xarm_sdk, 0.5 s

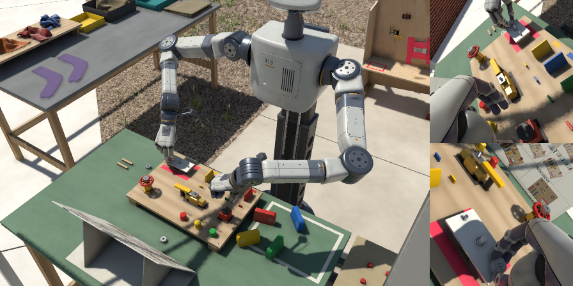R 432 -313 924, 0 0 -100, 91 42 0, 12, tips 9 35 123, 25 60 124, 6 64 125, -10 41 57, -22 41 52. L 550 31 992, 0 -1 -100, 0 100 -1, 41, tips 15 -19 124, 24 -75 126, 7 -74 125, -10 -40 66, -22 -39 60. Base. Camera 1295 532 2013, -61 -44 -65, -57 82 -3
right.set_servo_cartesian([432.0, -313.1, 923.6, -179.8, -0.2, 114.7])
right.set_gripper_position(107)
right.move_thumb(8.7, 34.6, 123.4)
right.move_index(24.9, 59.5, 124.3)
right.move_middle(5.6, 64.0, 125.0)
right.move_ring(-9.9, 41.4, 56.8)
right.move_little(-21.7, 40.8, 51.8)
left.set_servo_cartesian([550.3, 30.5, 991.8, -179.5, 0.0, -180.0])
left.set_gripper_position(361)
left.move_thumb(15.2, -18.8, 124.5)
left.move_index(23.6, -74.6, 125.5)
left.move_middle(6.5, -74.4, 125.4)
left.move_ring(-10.1, -40.3, 65.8)
left.move_little(-21.6, -38.7, 59.9)
base.move(0.0, 0.0, 0.0)

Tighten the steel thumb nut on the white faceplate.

right.set_servo_cartesian([434.2, -314.2, 923.3, -180.3, 0.1, 61.0])
right.set_gripper_position(0)
right.move_thumb(22.3, 54.8, 116.3)
right.move_index(22.1, 50.8, 121.7)
right.move_middle(5.3, 52.9, 121.1)
right.move_ring(-9.9, 43.0, 55.8)
right.move_little(-21.5, 41.3, 51.3)
left.set_servo_cartesian([550.6, 30.1, 991.7, -179.6, 0.0, -180.0])
left.move_thumb(15.3, -18.5, 124.5)
left.move_index(23.5, -74.6, 125.5)
left.move_middle(6.5, -74.5, 125.4)
left.move_ring(-10.1, -40.4, 65.6)
left.move_little(-21.4, -38.7, 59.9)
